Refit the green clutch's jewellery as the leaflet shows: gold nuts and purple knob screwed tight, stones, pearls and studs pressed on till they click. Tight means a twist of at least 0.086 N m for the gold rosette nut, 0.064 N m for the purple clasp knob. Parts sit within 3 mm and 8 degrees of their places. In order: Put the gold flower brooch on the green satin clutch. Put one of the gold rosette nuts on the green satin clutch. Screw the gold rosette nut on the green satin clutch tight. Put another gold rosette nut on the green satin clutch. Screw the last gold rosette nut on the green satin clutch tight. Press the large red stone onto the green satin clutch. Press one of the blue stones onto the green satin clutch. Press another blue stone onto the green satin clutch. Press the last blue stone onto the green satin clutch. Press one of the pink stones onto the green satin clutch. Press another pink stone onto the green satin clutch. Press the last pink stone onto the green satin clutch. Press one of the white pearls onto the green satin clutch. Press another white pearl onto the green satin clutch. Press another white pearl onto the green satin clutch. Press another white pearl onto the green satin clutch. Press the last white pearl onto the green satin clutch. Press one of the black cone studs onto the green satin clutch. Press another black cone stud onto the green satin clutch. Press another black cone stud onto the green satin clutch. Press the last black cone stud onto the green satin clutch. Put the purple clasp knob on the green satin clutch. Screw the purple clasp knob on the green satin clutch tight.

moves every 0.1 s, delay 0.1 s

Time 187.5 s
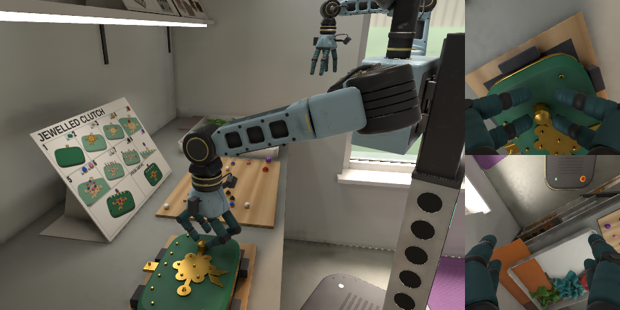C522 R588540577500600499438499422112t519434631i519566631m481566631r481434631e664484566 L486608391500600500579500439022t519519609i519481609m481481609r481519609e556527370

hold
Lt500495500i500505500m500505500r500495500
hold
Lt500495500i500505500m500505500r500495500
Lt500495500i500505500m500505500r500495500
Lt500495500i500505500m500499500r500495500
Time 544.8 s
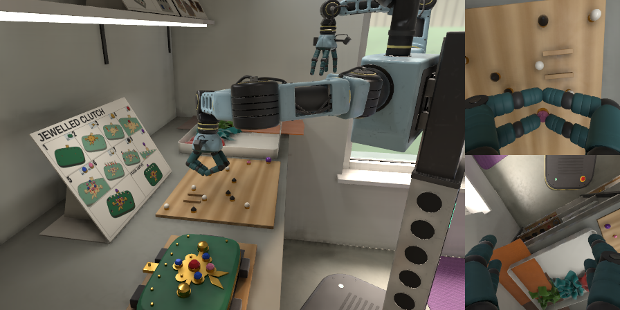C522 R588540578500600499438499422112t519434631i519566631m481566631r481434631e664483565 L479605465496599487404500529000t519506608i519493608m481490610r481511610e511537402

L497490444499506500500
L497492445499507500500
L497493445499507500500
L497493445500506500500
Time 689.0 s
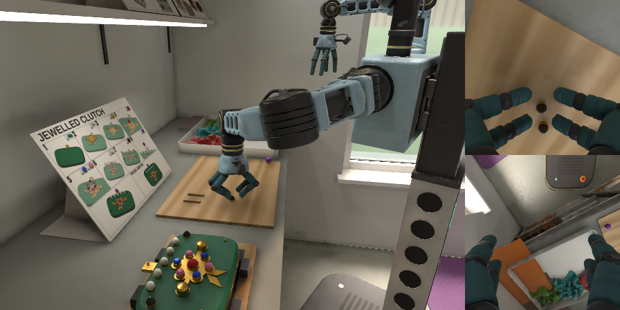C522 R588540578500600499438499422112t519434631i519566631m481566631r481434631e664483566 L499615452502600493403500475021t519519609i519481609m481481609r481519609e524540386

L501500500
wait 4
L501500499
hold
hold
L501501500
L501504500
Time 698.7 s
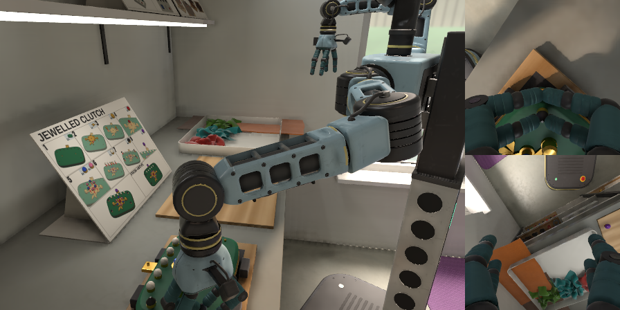C522 R588540577500600499438499422112t519434631i519566631m481566631r481434631e664483566 L489608343504600494413501451000t519506608i519493608m481489609r481511609e558537369

hold
Lt500498499i500503498m500506496r500494496
L501500500
L501502500m500507496r500493496
L501503500
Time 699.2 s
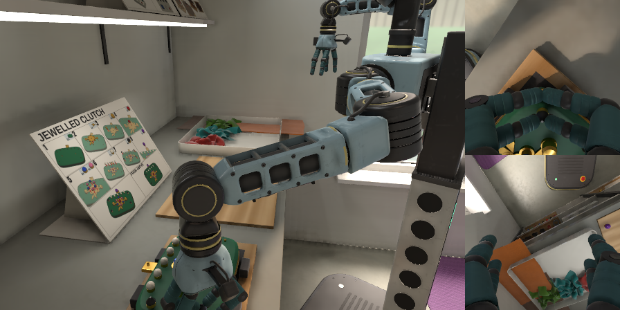C522 R588540577500600499438499422112t519434631i519566631m481566631r481434631e664483566 L489608343504600494413501451000t519506608i519493608m481489609r481510609e558537369

L501504500
L501505500
L502505499
hold
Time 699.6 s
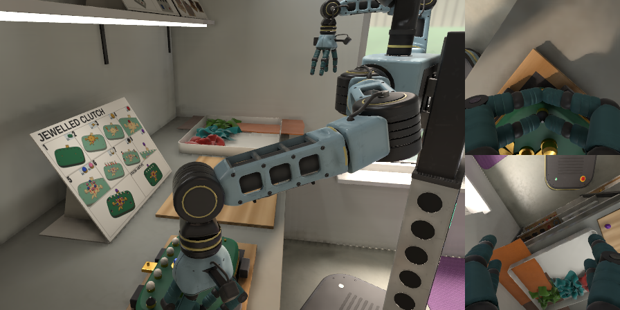C522 R589540578500600499438499422112t519434631i519566631m481566631r481434631e664483566 L489609343504600494413500451000t519506608i519493608m481489609r481511609e558537369

Lr500493496
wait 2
L501502499t500499499m500505497r500494497
L501500499i500502499m500504498
L501498499r500495498
L501495499t500499500i500501499
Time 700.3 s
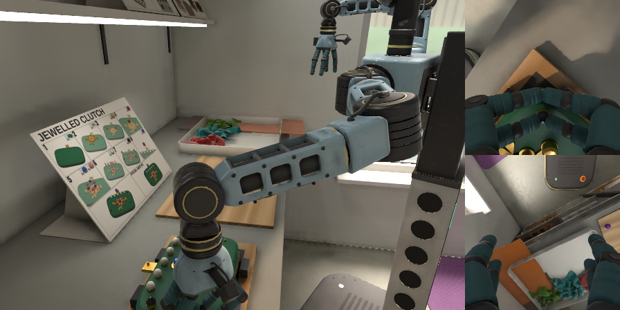C522 R588540578500600499438499422112t519434631i519566631m481566631r481434631e664483566 L489609343504600494413500451000t519506608i519493608m481490609r481511609e558537369

L501494499t500499500m500504498
L501493500t500500499i500501499m500504498r500496498
L501494500t500500499
Lt500499499
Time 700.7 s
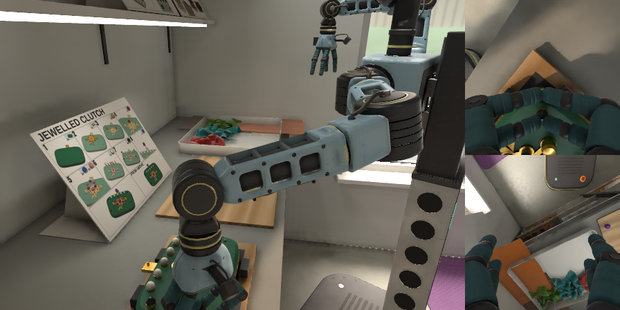C522 R588540577500600499438499422112t519434631i519566631m481566631r481434631e664483566 L489608343504600494413500451000t519506608i519493608m481492608r481508608e558537368

Lt500499500
Lr500499500
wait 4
L501499501
hold
hold
hold
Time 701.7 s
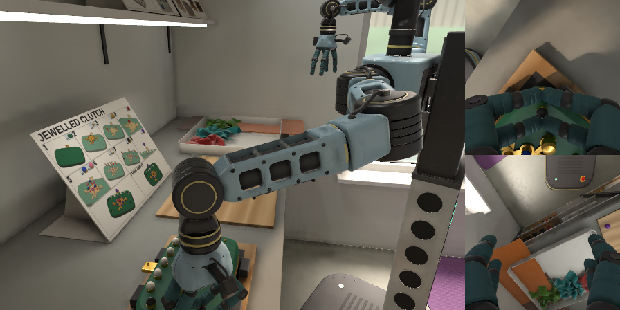C522 R588540577500600499438499422112t519434631i519566631m481566631r481434631e664483566 L489607343504600494413501451000t519506608i519493608m481493608r481507608e558537369

L501495501t500501500i500501500m500499500r500501500
L501491501t500505501i500495501m500495501r500505501
L502485504t500510501i500490501m500490501r500510501
L502482508t500511501i500489501m500490501r500511501
L502481520500499500500t500508500
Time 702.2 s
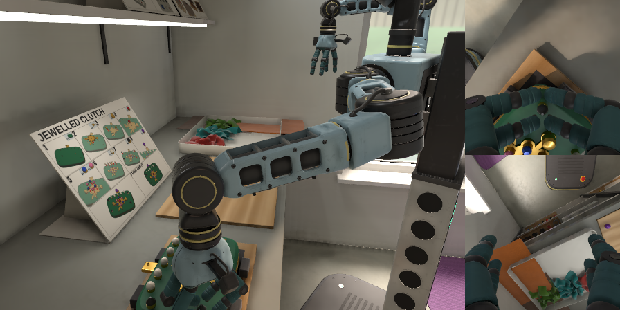C522 R588540577500600499438499422112t519434631i519566631m481566631r481434631e664483566 L489605343504600494413500451006t519511609i519489609m481488608r481511609e559536368

L502483532500497500500e509496499
L502486548500495500500i500498500m500498500e510497499
L504489560500493500500e509498499
L505492568501492499500e507498499
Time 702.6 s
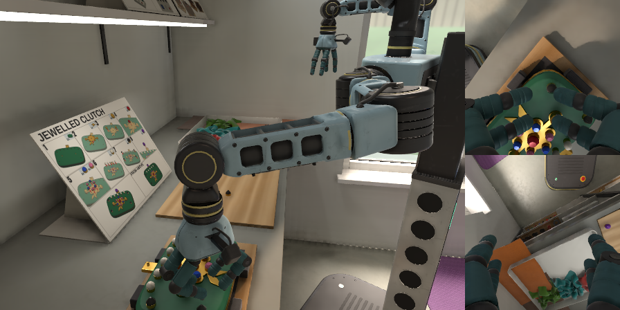C522 R588540577500600500438499422112t519434631i519566631m481566631r481434631e664484566 L489600352504600493414500448021t519519609i519482609m481482609r481519609e562534368

L507496571501491499500e502498500
Re500498500 L506498572501491499500e497499500
L506500572501491500500e492501501
L506501573501491500500e488501501
